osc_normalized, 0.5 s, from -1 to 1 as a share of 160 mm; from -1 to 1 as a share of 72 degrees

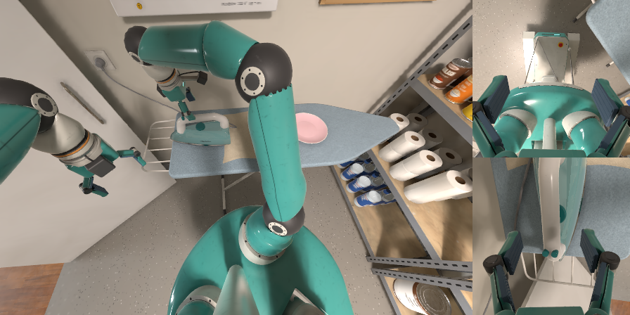R 510 -289 1075, 0 -29 -96, -69 69 -21, 71. L 432 9 1096, 0 0 -100, 0 -100 0, 96. Camera 103 -51 1477, 32 -39 -86, -77 -64 0

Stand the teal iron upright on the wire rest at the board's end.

[0.006, -0.111, -0.384, 0.000, 0.001, -0.007, -0.29, 0.000, 0.000, 0.000, 0.000, 0.000, 0.000, -1.00]
